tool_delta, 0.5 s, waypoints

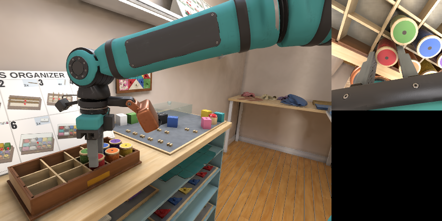R -169 226 413, 0 100 0, -9 0 100, 38. Camera 1136, 1 22 97, 100 -4 0

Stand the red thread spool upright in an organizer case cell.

R501500502499500501515
